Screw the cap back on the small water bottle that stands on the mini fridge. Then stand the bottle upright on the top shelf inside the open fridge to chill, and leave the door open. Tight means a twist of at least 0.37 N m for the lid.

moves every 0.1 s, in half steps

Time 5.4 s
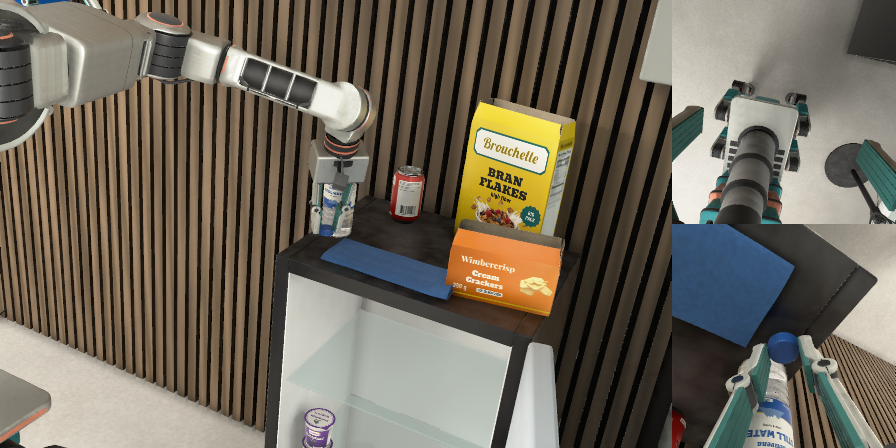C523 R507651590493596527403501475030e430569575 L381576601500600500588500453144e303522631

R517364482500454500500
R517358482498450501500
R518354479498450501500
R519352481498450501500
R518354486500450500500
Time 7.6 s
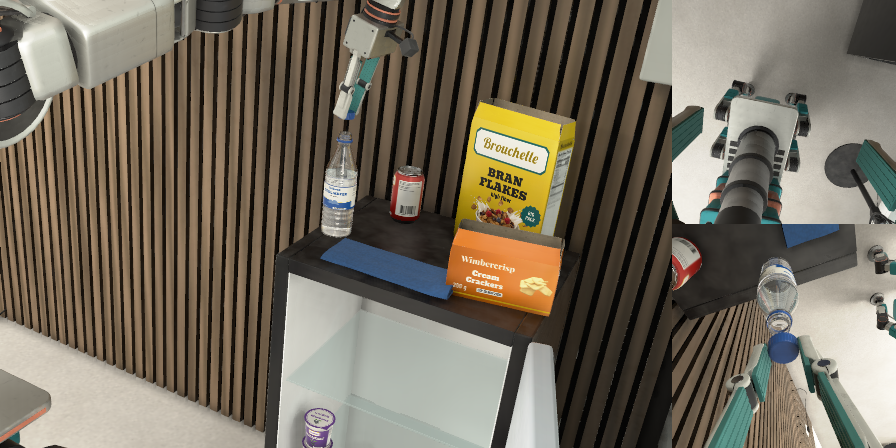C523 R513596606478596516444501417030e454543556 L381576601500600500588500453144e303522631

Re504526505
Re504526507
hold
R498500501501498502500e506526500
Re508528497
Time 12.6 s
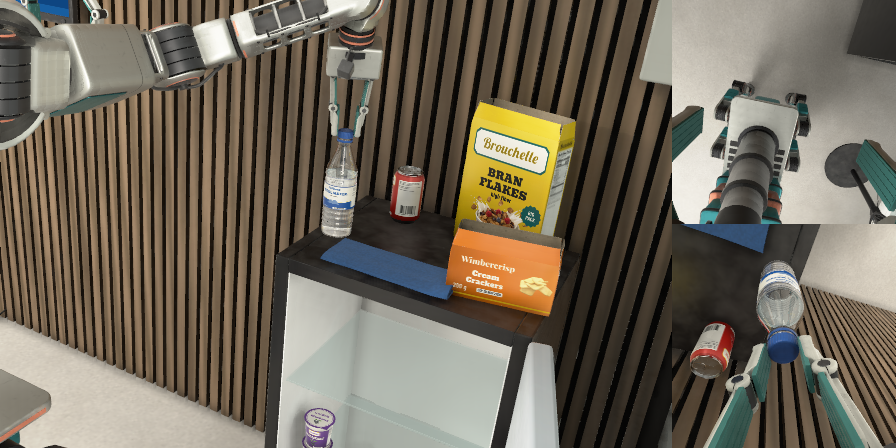C523 R513606606500596528400501498030e436572572 L381576601500600500588500453144e303522631

hold
hold
R501506502500502500540 L501500502500484500460
R500506500500500500540 L501500502500468500460
R502508499496494499540 L500500500500456500460
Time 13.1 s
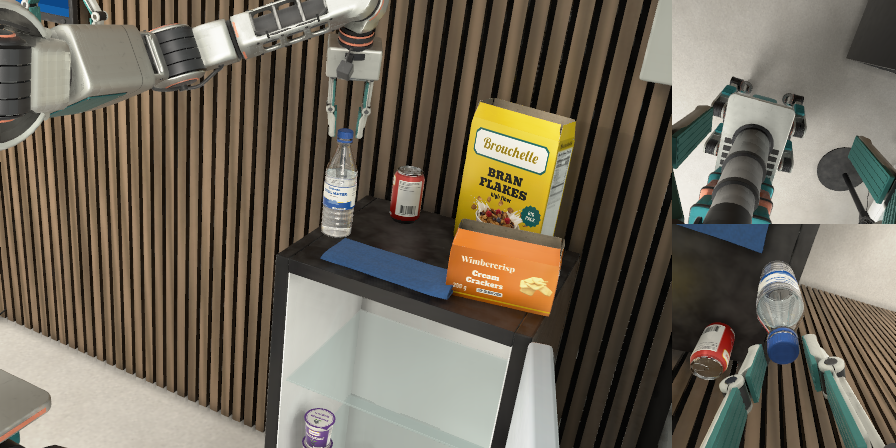C523 R513606607500596528400500498040e436572572 L381576601500600500591500459131e303522631

R504508499491488497540 L500500500500452500460
R505510496483478493540 L500500500500450500460
R505514496478470490500 L500500500500448500460
R508518497473466490500 L502502499500448500469
R509520497472464490500 L502500499500448500500
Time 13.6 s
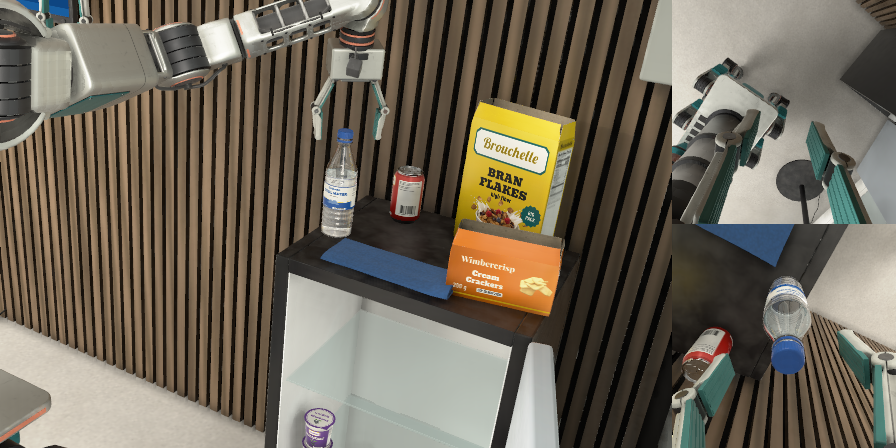C523 R514609606501599517402503483105e438571571 L381576602500600500600500493050e303523631

R509520495471462489500 L500500500500450500500
R509520495471462489500 L500500500500450500500
R509520495471462489500 L500500500500450500500e504512505
R509520497471462489500 L500500500500448500500
R509520497473462488500 L500500500500448500500
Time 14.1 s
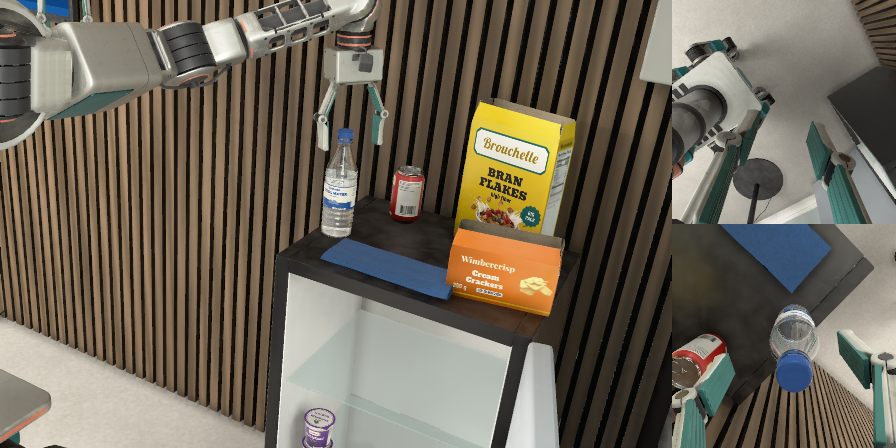C523 R516613605507600495411504455104e440570569 L381576601500600500595500532050e304524632

R508520497472462486500 L500500500500448500500
R508520497473462483500 L500500500500450500500
R506520498475464483500 L500500500500450500500
R506520498477464480500 L500500500500450500500
R506522498479464480500 L500500500500448500500
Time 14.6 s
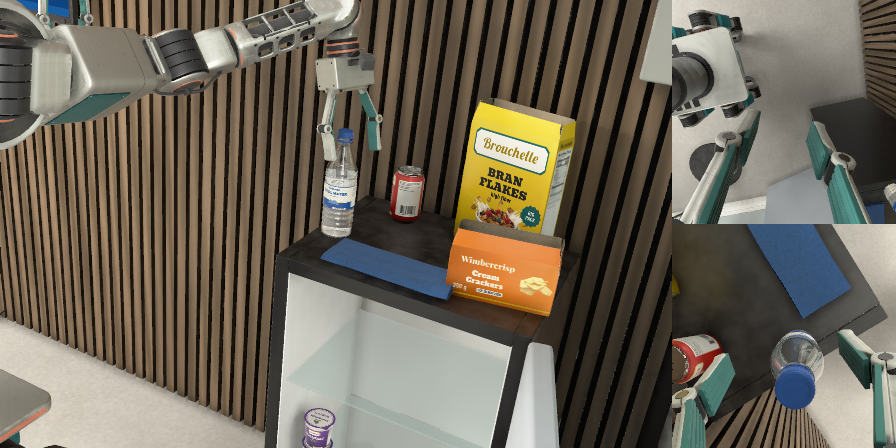C523 R518617604521596481426503433104e437574571 L381576601500600500578500563050e304525632

R504522499480466477500 L500500500500448500500
R503520501485472480500 L500502500500452500500
R501514502489482487500e473548501 L500502500500466500500
Re503542489 L500500500500480500500
Re521538480
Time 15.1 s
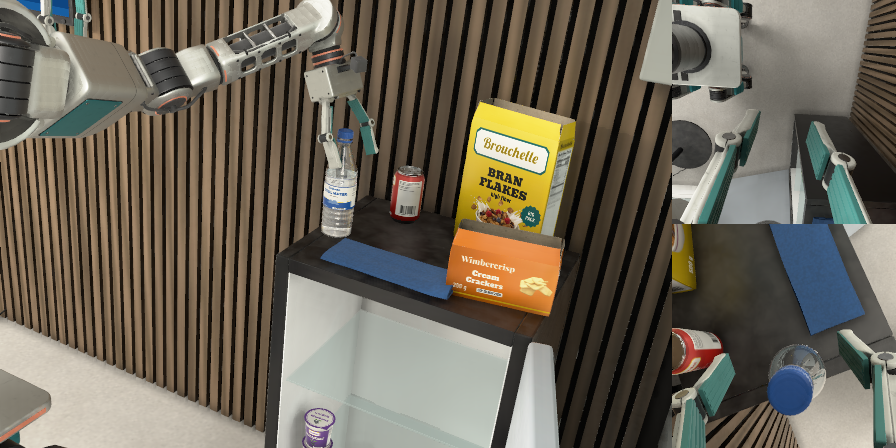C523 R518620605534591478437504422104e430584573 L381576601500600500559500581050e305526632

R501502497e527534479 L500500500
Re530532475
Re532530475
Re535526474
Re535524472
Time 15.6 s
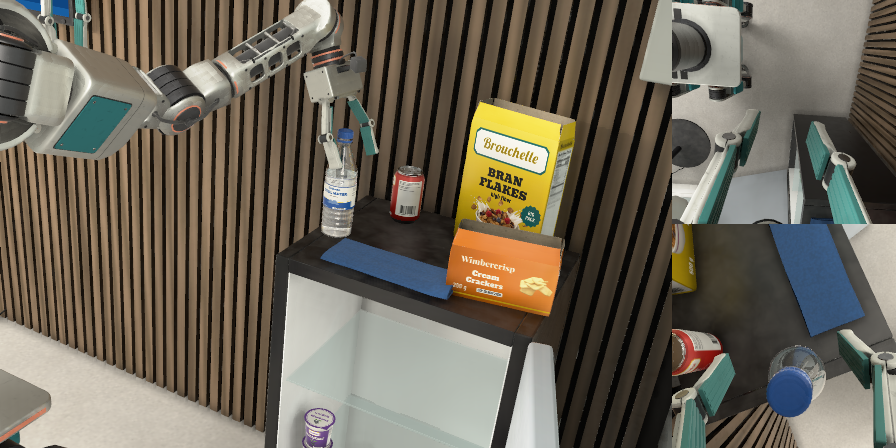C523 R518620604534591477438504422104e435590569 L381576601500600500559500581050e305526632

R500508500498492494500 L500500500500488500500
R501516502493482485500e492556482 L500500500500474500500
R499520503488474477500e471576482 L500500500500460500500
R499524504486470471500e460586482 L500500500500452500500
R499526503487468468500e454594475 L500500500500450500500
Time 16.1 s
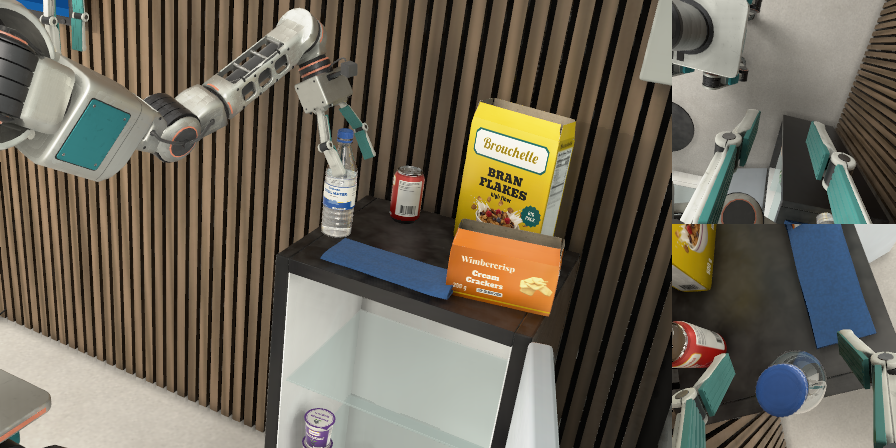C523 R518623605546586477448506415104e434601565 L381576602500600500543500590050e305527633

R499526504489468466500 L500500500500448500500
R497526503491468465500 L500500500500448500500
R496526506492468463500 L500500500500448500500e506514504
R496526506494468462500 L500500500500450500500
R496526506494468462500 L500500500500450500500
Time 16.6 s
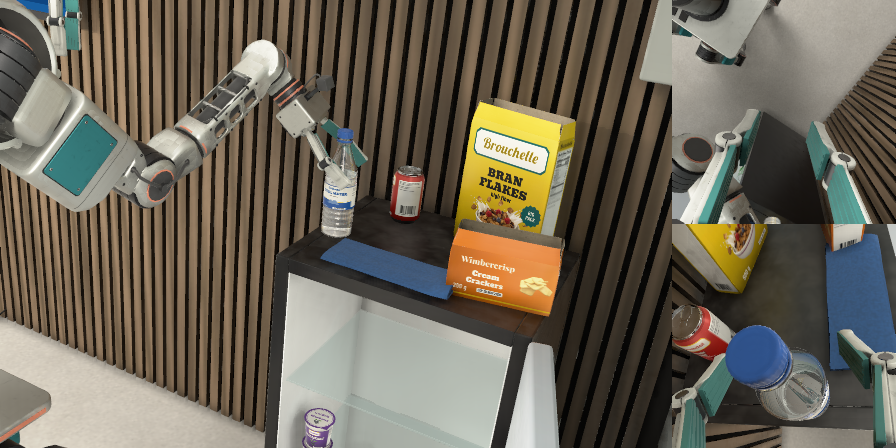C523 R518628606572568487472510405104e425620557 L381576602500600500505500600050e306529633

R496526506494466464500 L500500500500450500500
R495526504494466464500 L499500498500448500500
R496526506494466464500 L499500498500448500500
R494528506492468463500 L500500500500448500500
R494526506492468463500 L500500500500450500500
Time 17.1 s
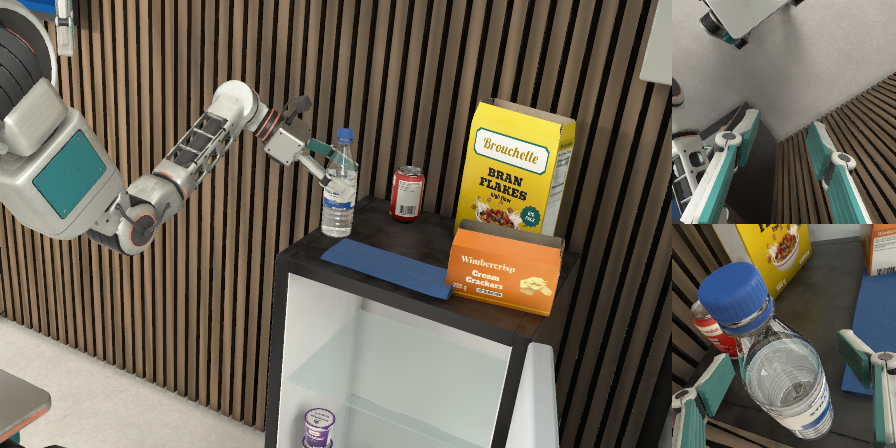C523 R517633606588548502497509400104e421637541 L381576601500600500470500595050e306531634

R494526506494466462500 L500500500500450500500
R494526506494466464500 L500500500500450500500
R493526504495468466500 L500500500500448500500
R493522504495474472500 L500500500501448502500
R495516504497480478500 L500500500501450502500e507514502
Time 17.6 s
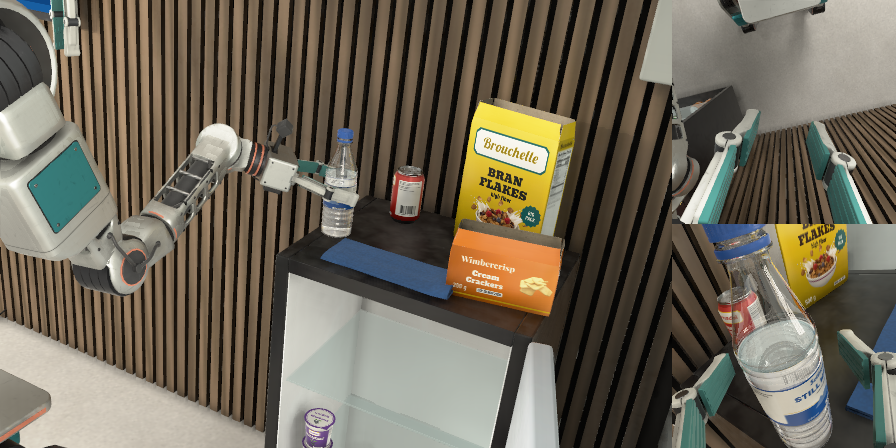C523 R516638607594529518518504402104e421646523 L381576601500600500441500581050e307532634

R497510503498486486500 L500500500500460500500
L500502500500476500500
hold
hold
hold
hold
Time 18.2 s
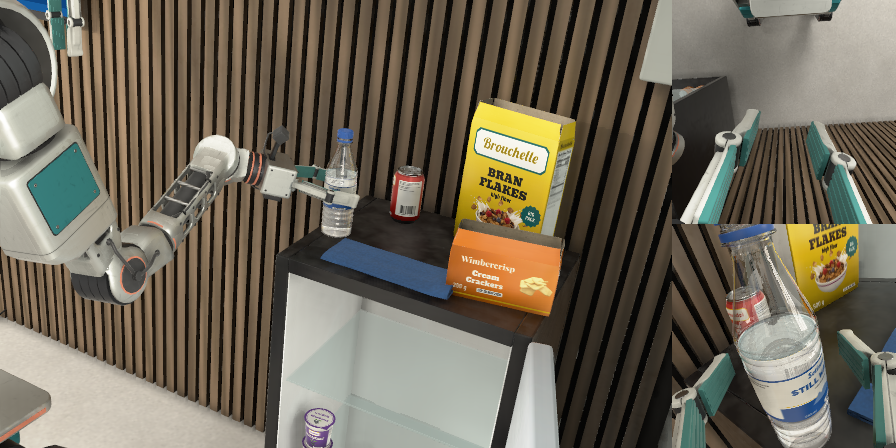C523 R515639608594523523524502403104e422648518 L381576601500600500428500569050e307534635

R500504500499498498476
R501506497499494496460
R501506497499494496460
R501502497499496498460
R500500500499498498460
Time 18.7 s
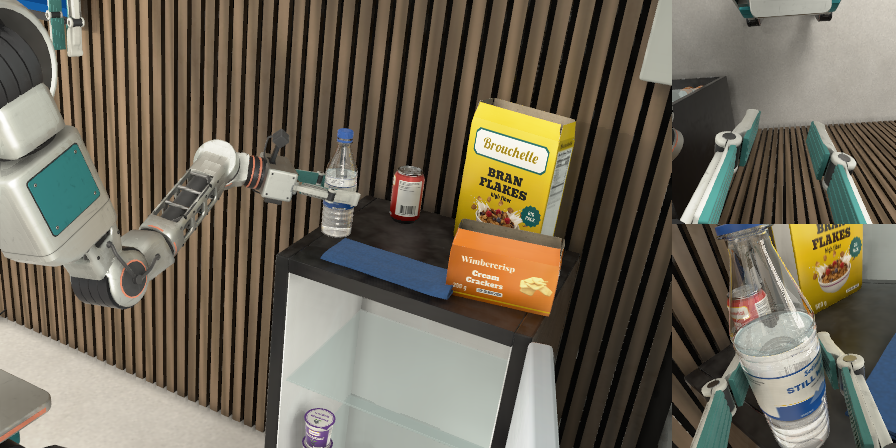C523 R516640607594522526526501403064e423648516 L381576601500600500428500570050e307534635

R500500500498500501460
R500500500500500500460
R500498500500500500490
R500488500500500500490e508498499
R500476500500500500490
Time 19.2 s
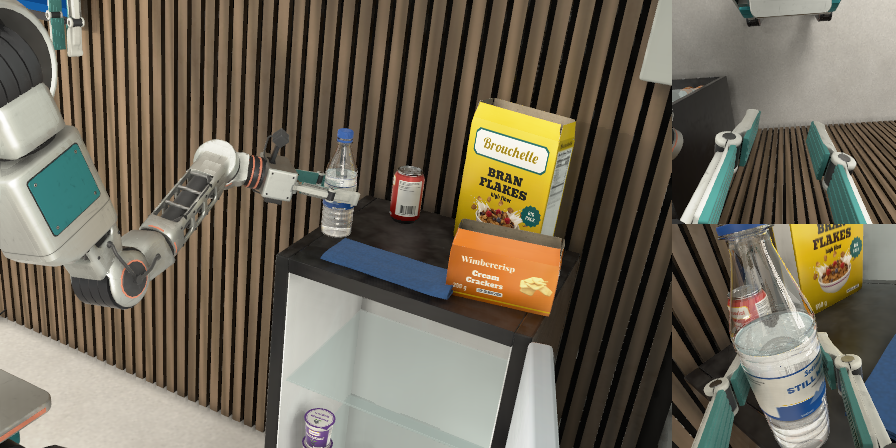C523 R516640607594522526526500404061e423648516 L381576601500600500428500570050e307534635

R500454500
R500438500500500500500
R500438500
R500450500
L500500500
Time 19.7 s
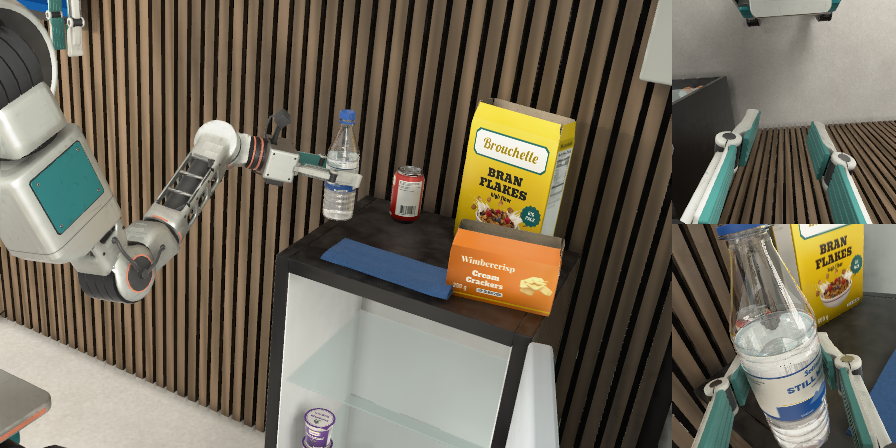C523 R516630608594522526527500404061e425647518 L381576601500600500428500570050e307534635

R499484498
hold
hold
hold
R478498505500498500500
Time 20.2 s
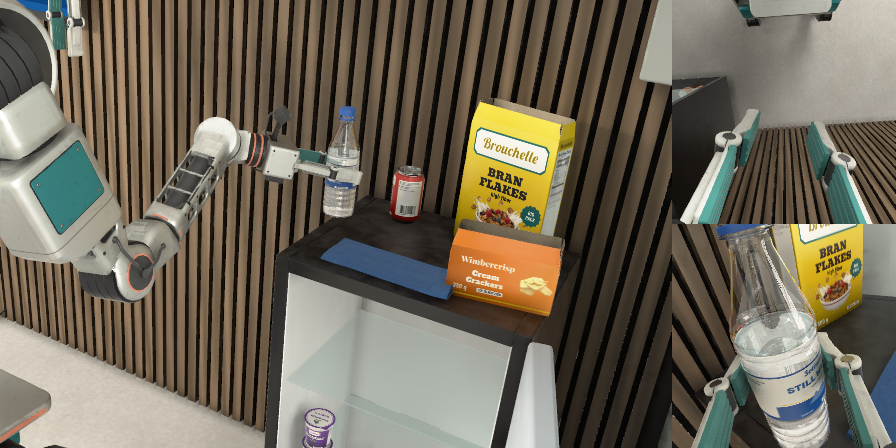C523 R516629607594522526526500404061e425647518 L381576601500600500428500570050e307534634

R454498509500494500500
R416500515500490500500
R390502517499486498500 L500500500500498500500
R373514517500484500500 L505508503500492500500
R368524514500484500500 L515520506499484498500
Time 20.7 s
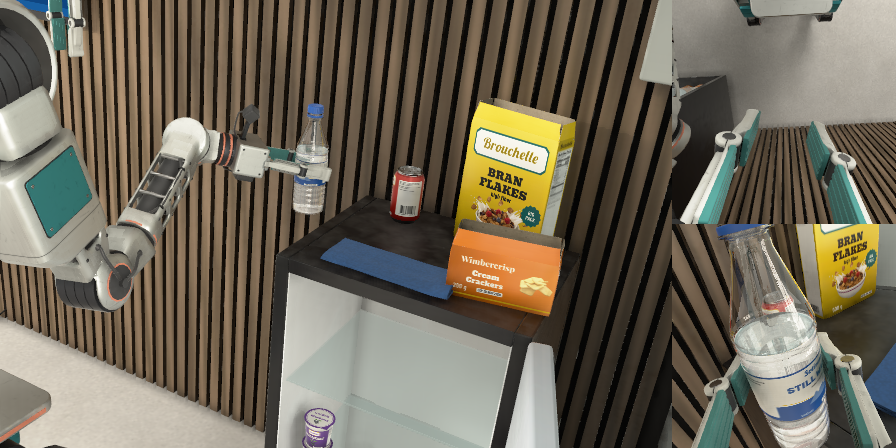C523 R497630610592522533534500406061e417650516 L382577602500600500427500568050e308534634

R366538508500484500500 L527536510499474498500
R367548506500484500500e434524448 L536548513499464496500
R368554502500484500500 L541556516499456498500
R369556499500484500500 L545560517499454498500
R369556499500484500500 L547562516499452498500
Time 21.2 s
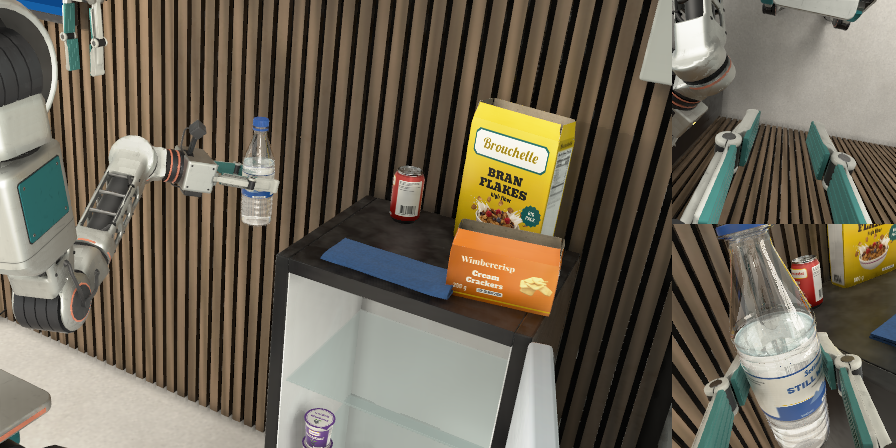C523 R471640611587522543544500410061e403655506 L389587604501600499411501546050e312542635

R369558499500484500500 L547564514499452498500
R367558500500484500500 L546564512501452497500
R367558500500484500500 L547564510502452499500
R367558500500484500500 L547564510500452500500
R369558499500484500500 L549564509501452502500
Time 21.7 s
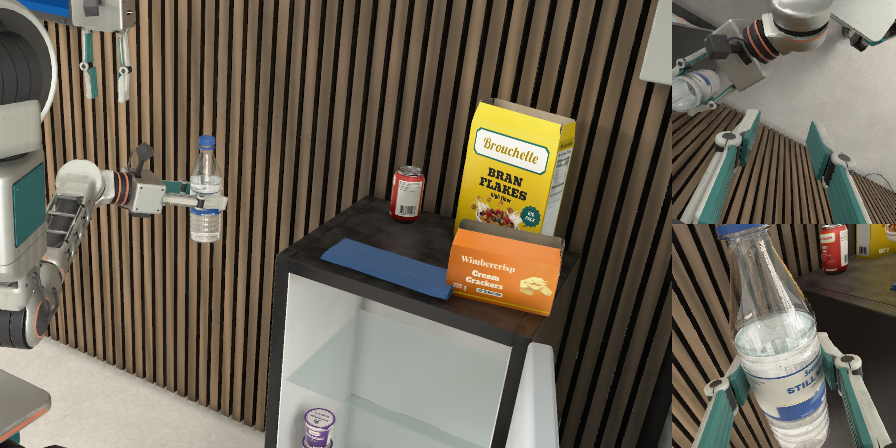C523 R445652611582522553554500416061e391657496 L399599607501600499401501515050e319551632

R369558499500484500500e470500461 L547566510501452502500
R369556499500484500500e496500470 L547564508501452502500
R374554500500484500500e517500480 L545562508502454499500
R382552499500486500500e519500487 L543558509502456499500
R405542500500488500500e511500494 L534548508502464499500
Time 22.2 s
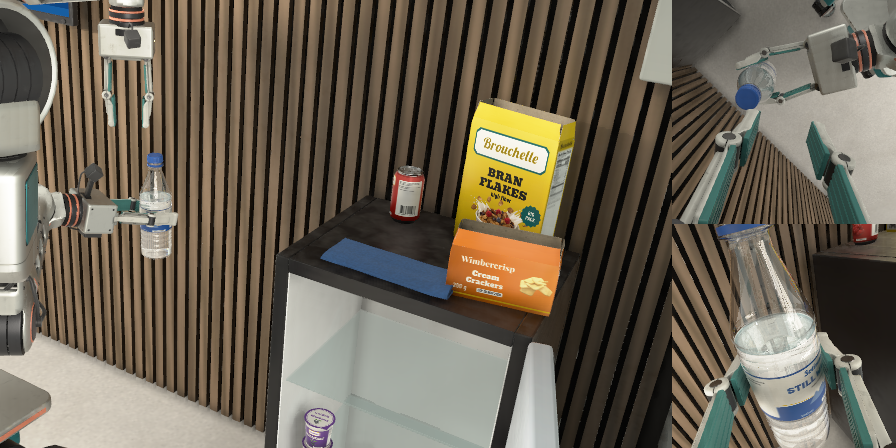C523 R420663611576521561562500422061e389657490 L408612609500600500402500482050e327560628

R432532499e513500500 L525534505500474500500
R461518498e511500503 L515520501
Re509500503
hold
L500500500
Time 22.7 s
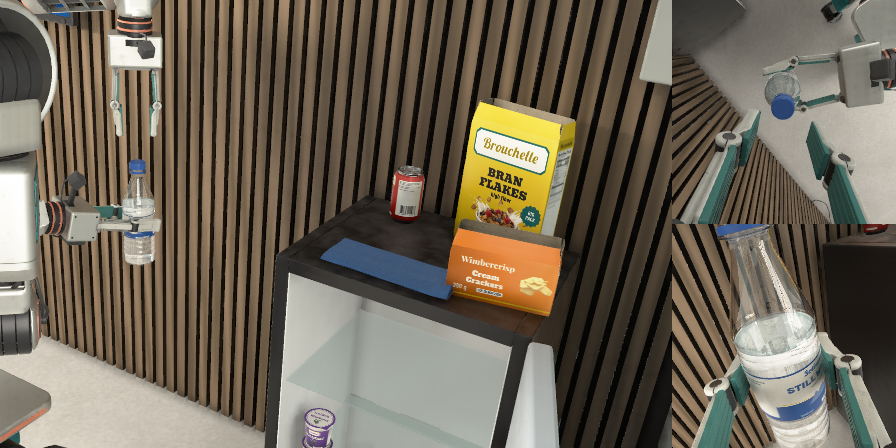C523 R413666611575521563564500423061e391657490 L411615609500600500403500474050e329563625

R500498500500498500500
hold
hold
hold
L500514500
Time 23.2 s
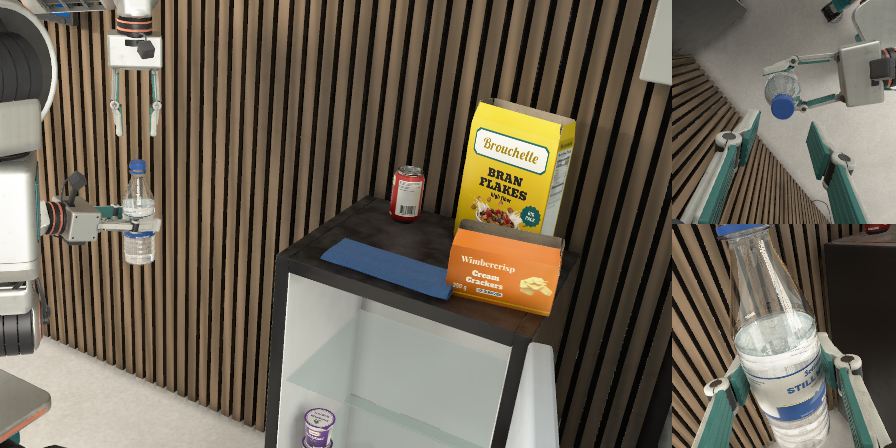C523 R413666611574521563565500424061e391657490 L411615609500600500403500474050e329563625

L500530500
L503556501
L503572501502500499500e499556498
L501574502e499558498
L500566500e497548499
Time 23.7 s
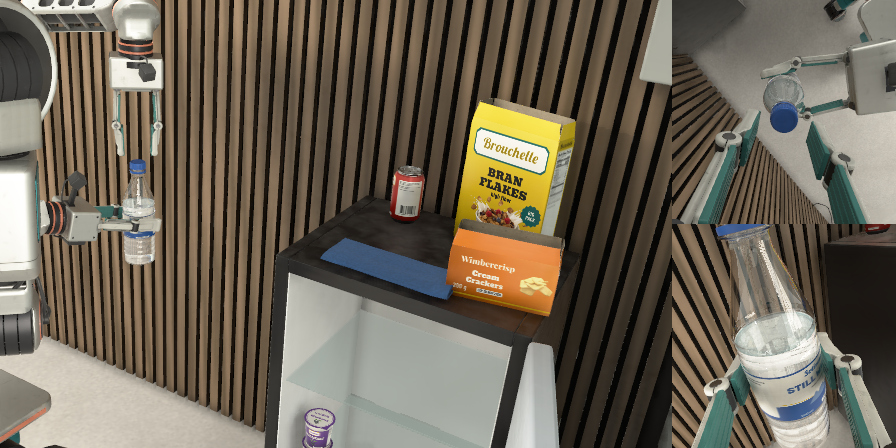C523 R413666611574521563565500424061e391656490 L411627609500600500403500474050e329570625

L500548500
L500532500
hold
hold
hold
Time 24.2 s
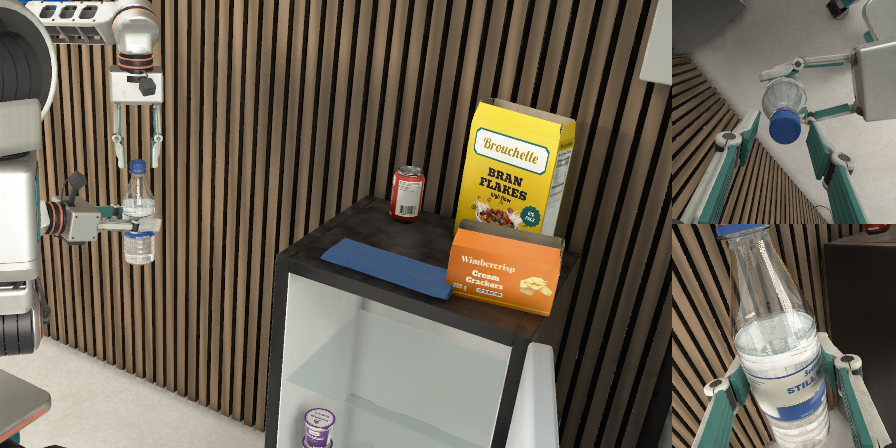C523 R413666611574521563565500424061e391656490 L411632610500600501403500474050e329575625

hold
L499500498500500500460
L499500498500500500460
L499500498500500500460
hold
L500500500500500500468
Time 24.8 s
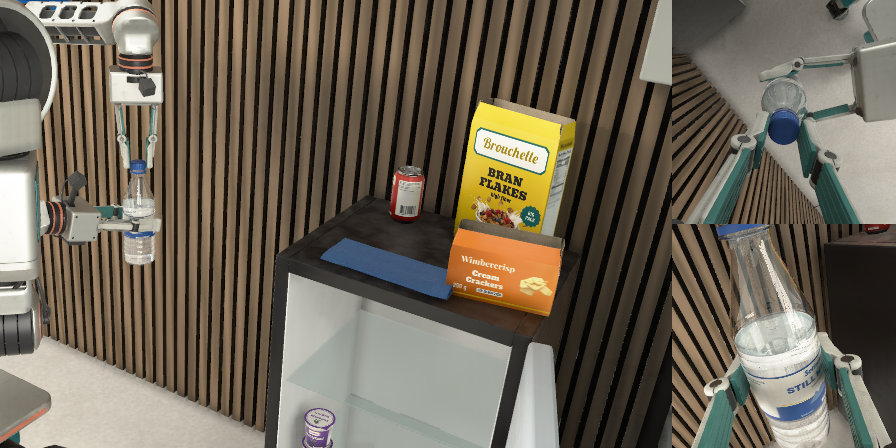C523 R413666611574521563565500424061e391656490 L411632609500600501403500474030e329575625

hold
hold
hold
L500500500500540500500
L500500500500582500500
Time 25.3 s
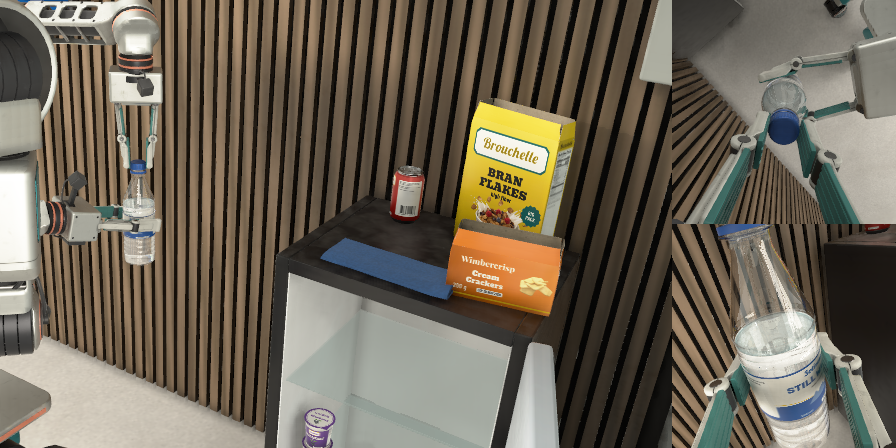C523 R413666611574522563565500424061e391656490 L411632609500600501402500478030e329574625

R498498501 L500500500500616500500
L500500500500630500500
L500500500500634500500e501476502
L500500500500636500500
L500500500500636500500
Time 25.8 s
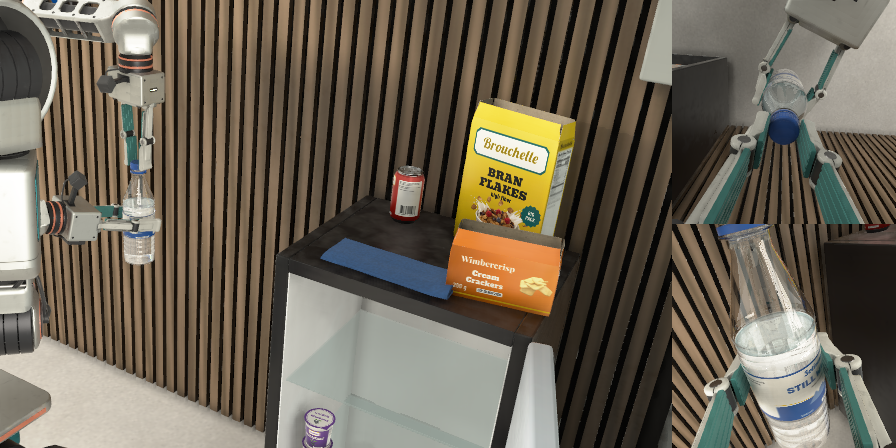C523 R413666611574522563565501424061e391656490 L411632610500600500420500559030e328569626

L500500500500636500500
L500500500500636500500
L500500500501636502500
L500500500503636501500e503476497
L500500500502636499500
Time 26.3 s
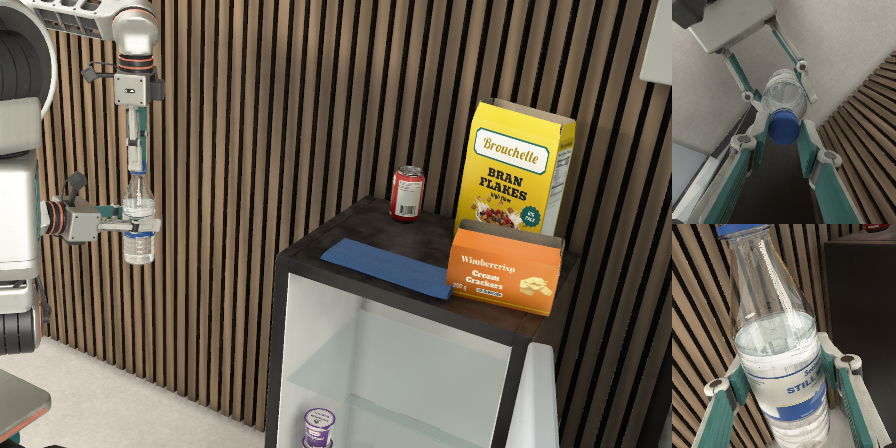C523 R413666611574522563565501424061e392656490 L411632610500600500501500600030e328563626

L500500500502636499500
L500500500502636499500
L500500500502636499500
L502500499502636499500
L502500499502636499500e503482497
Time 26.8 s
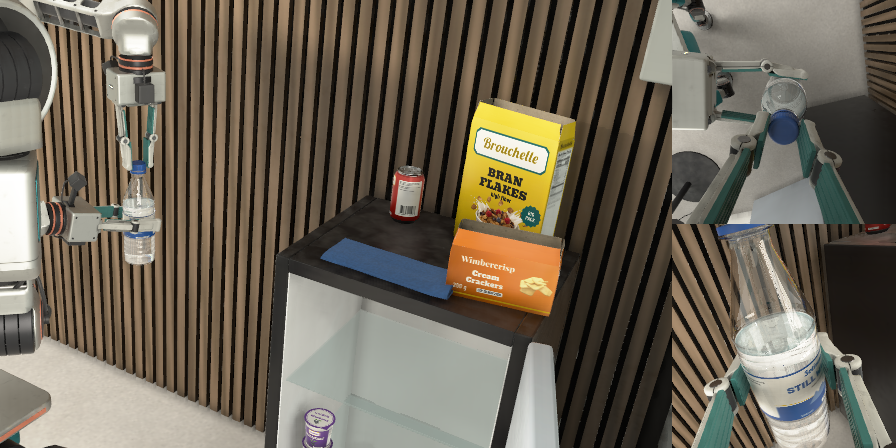C523 R413666611574521564565501424061e392656490 L411633610500600500581500559030e328559626

L502500499502636499500
L502500499502636499500
L500500500502636499500
L500500500502636499500
L500500500501632497500e500488500
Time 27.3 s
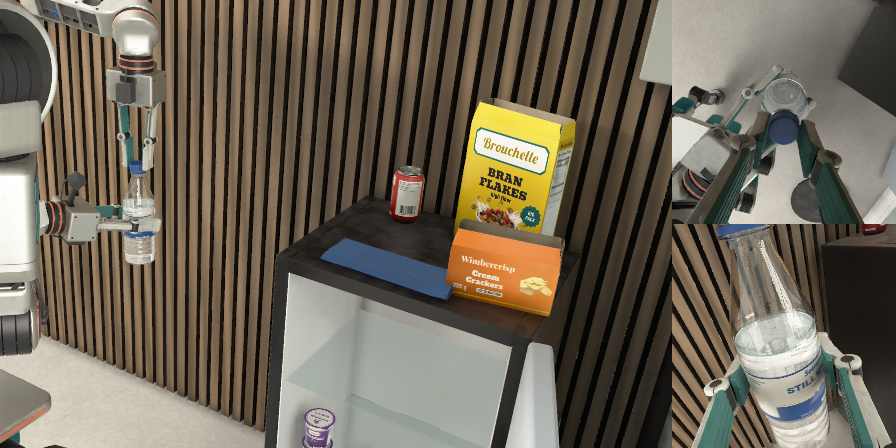C523 R413666611575521562564501423061e390657490 L411633610500600500596500471030e329555625

L500500500499598498500
L502500499499560498500
hold
hold
hold
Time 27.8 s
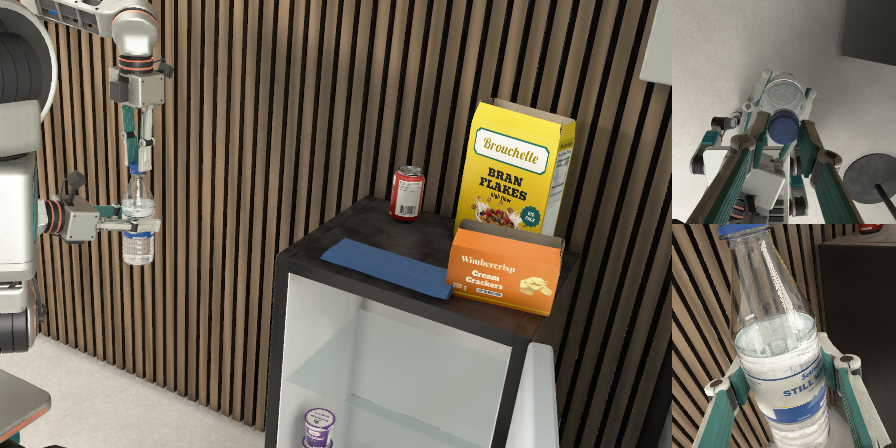C523 R413666611576522561562500422060e389657491 L411633609500600500577500436031e329555625

hold
L500498500500508500529
hold
hold
hold
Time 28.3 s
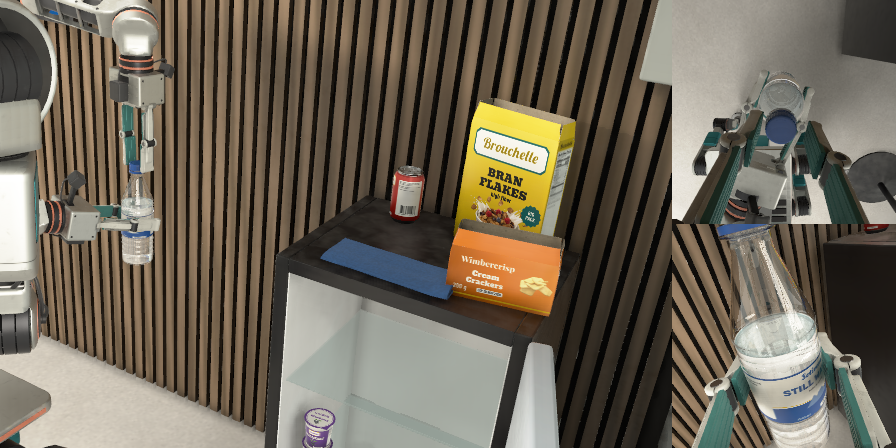C523 R413666611574522563565500424060e390657490 L411633609500600500575500434056e329555624

L498500501
hold
L498496501
L500476500
R503500497 L496450501
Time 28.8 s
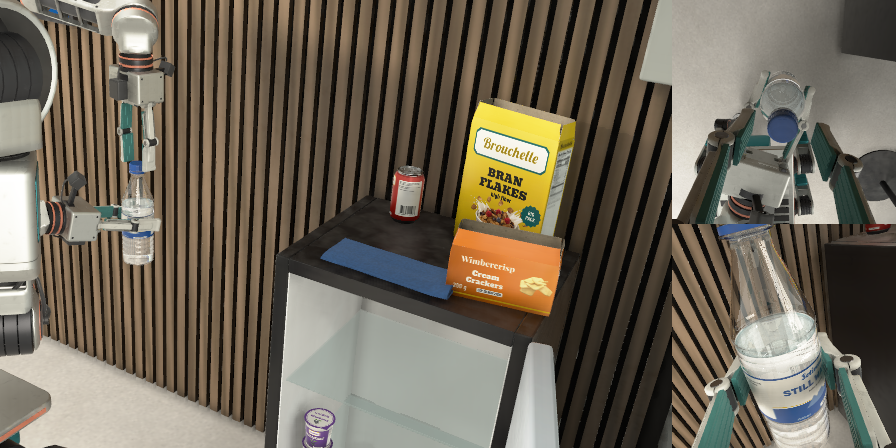C523 R413666611574521563565500424060e391657490 L411631610500600500574500433060e329554625

R516508486 L482422508
R533520472 L462406519
R558536451500498500500 L444400529
R579548434500496500500 L433406535
R594556422500494500500 L440426530
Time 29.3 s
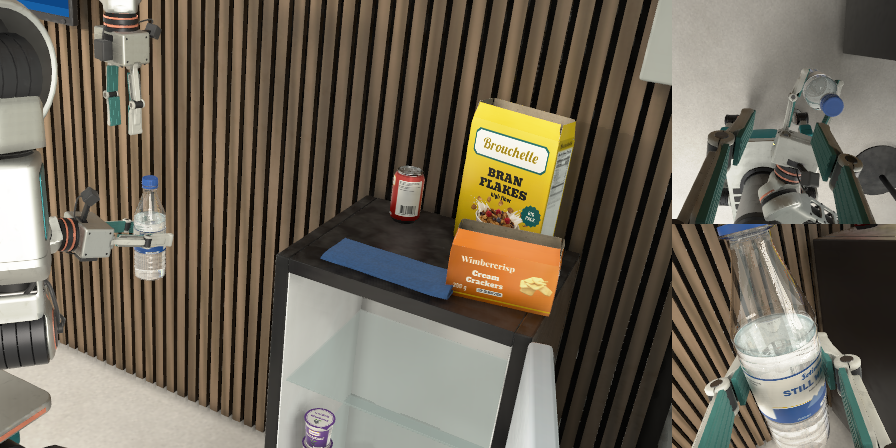C523 R422672603573522564566500425060e399656483 L403613614501600500574500433060e321542629

R601558416500494500500 L454446521
R603560416 L472470511e475486513
R603560416498496501500
R603560416498496501500
R603562416498496501500
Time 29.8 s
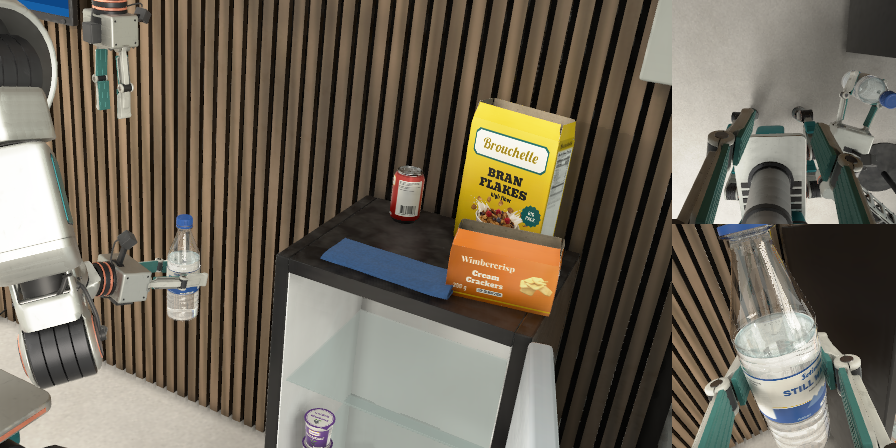C523 R443684587571522567569500428060e420649466 L398608616500600500574500433060e315538632

R603560416500496500500
R602562414498496501500
R602560414498496501500
R605560415498494501500
R605560415e568446471
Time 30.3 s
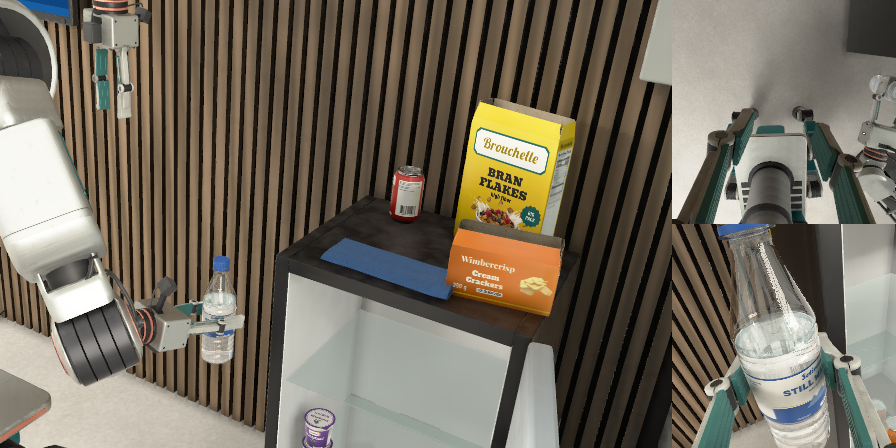C523 R461696572568522570571500430060e435638456 L398608616500600500574500433060e315538632

R603560417500496500500
R603554430500496500500
R606546446
R609534472498498501500
R610524495498498501500
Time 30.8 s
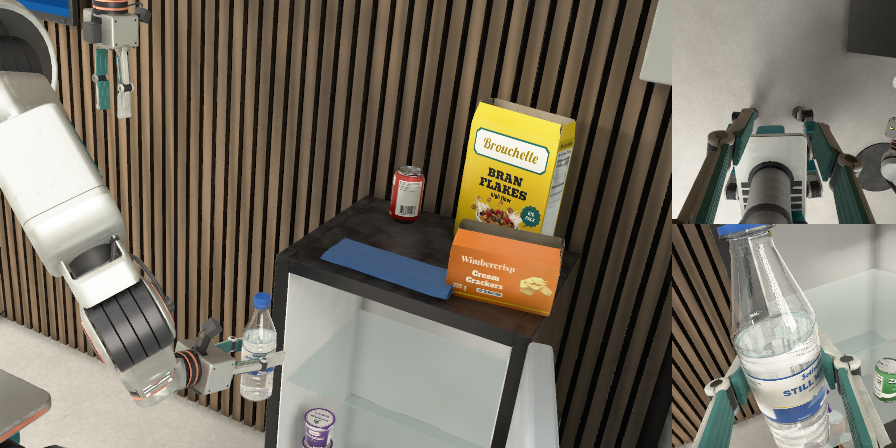C523 R484707559566522572574500432060e445631454 L398608616500600500574500433060e315539632

R611514522 L499500503
R612506541
R612500553
R614498557
R614498559 L500500500
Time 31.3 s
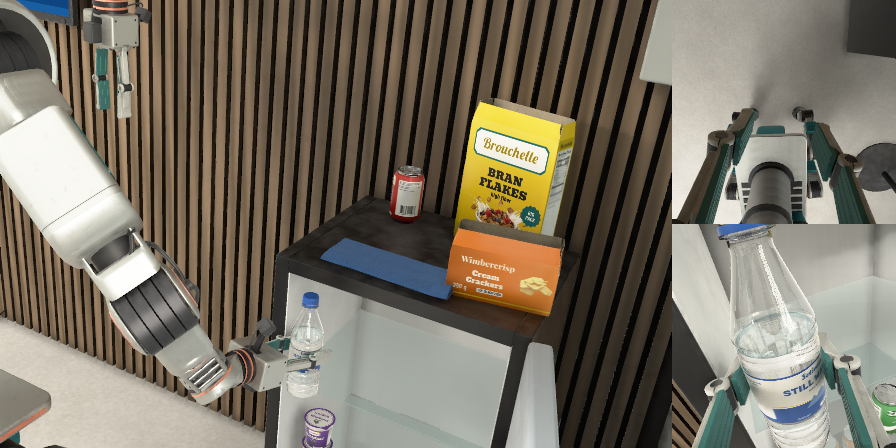C523 R506709568565522573574500433060e451631464 L398608617500600500574500433060e315538632

R614498557
R609498557
R602500555
R581504543
R558510529
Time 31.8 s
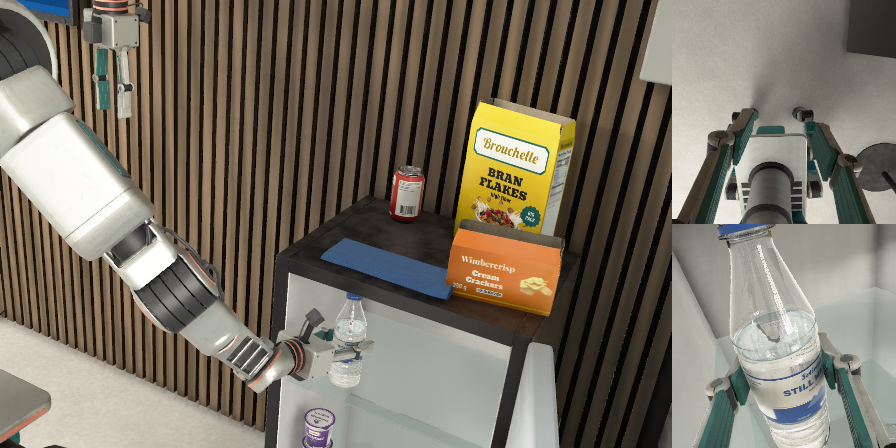C523 R527709578565522573574500433060e455632480 L398608617500600500574500433060e315538632

R530516515
R513516506
R503516503
R502510499
hold
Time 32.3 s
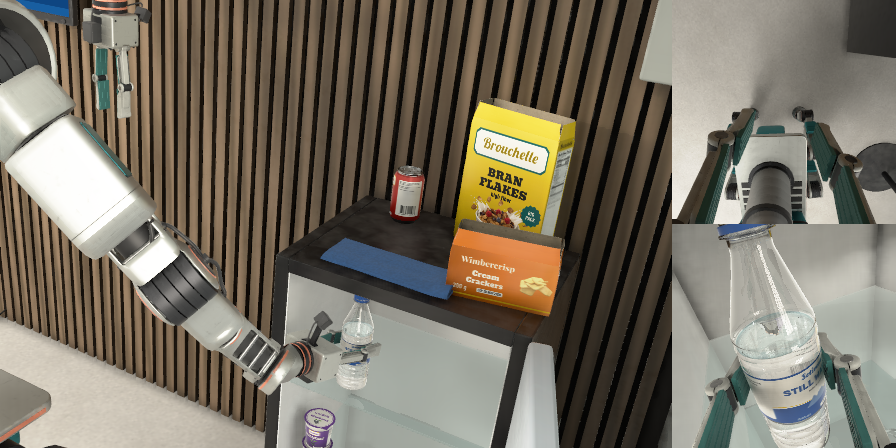C523 R529711580566522572574500433060e454634487 L398608616500600500574500433060e315538632

hold
hold
hold
R499510498498500501532
hold
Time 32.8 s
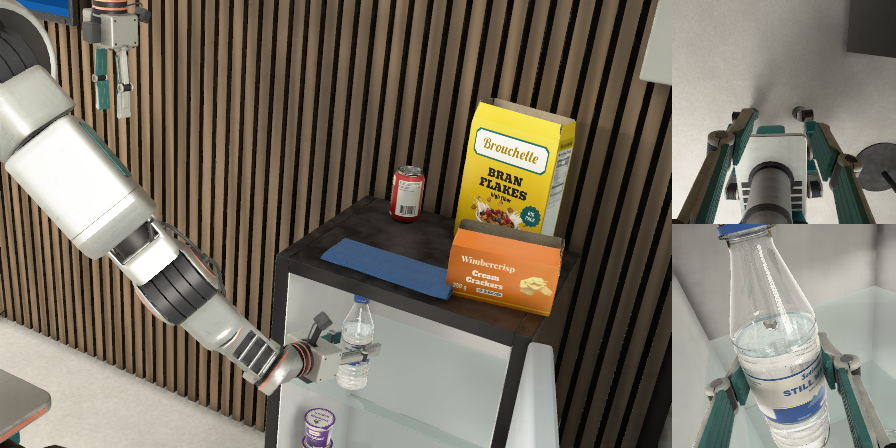C523 R529711580566522572574500433060e454634488 L398608616500600500574500433060e315539632

hold
hold
R499500503
hold
R494498494
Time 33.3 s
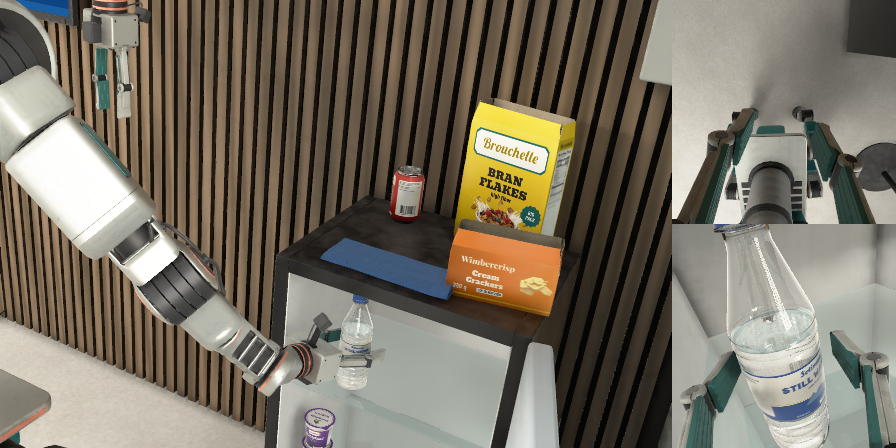C523 R529713579566522572574500433092e454634488 L398608616500600500574500433060e315539632

R483494480
R463486459e508484434
R441480437
R428474421
R418472411
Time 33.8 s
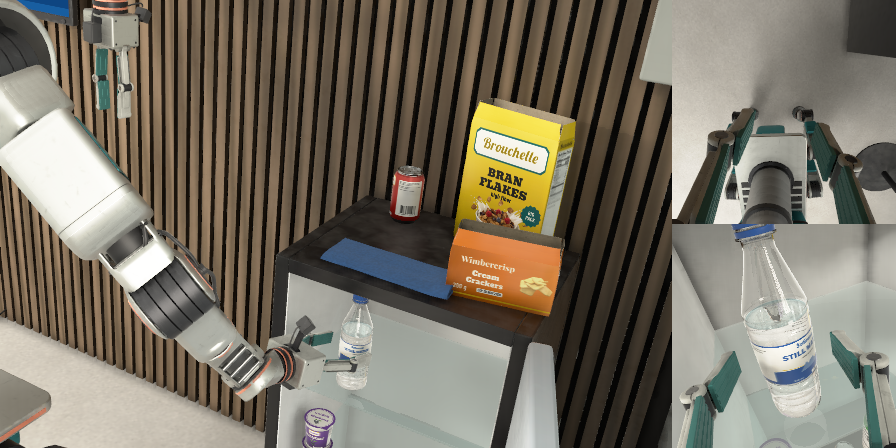C523 R520709569566523572574500432092e455631475 L398608616500600500574500433060e315538632

R420468411
R421468412
R431472424
R447480442
R467486463
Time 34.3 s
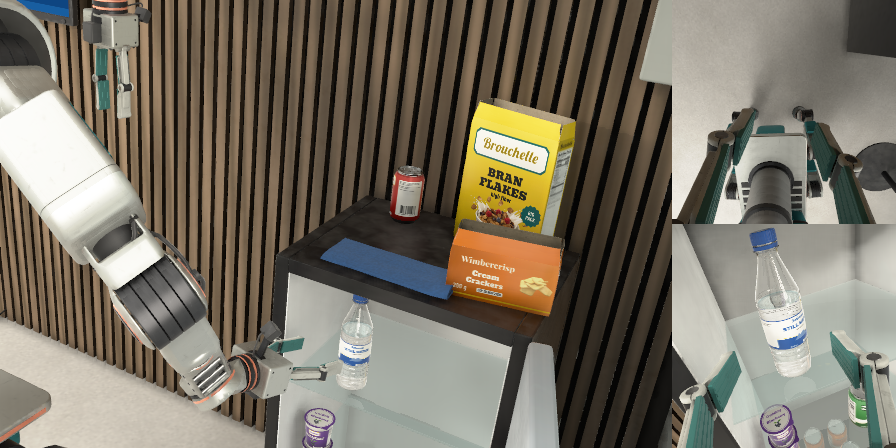C523 R507704555566523572574500432092e455623456 L398608616500600500574500433060e315538632

R481494481
hold
hold
hold
hold
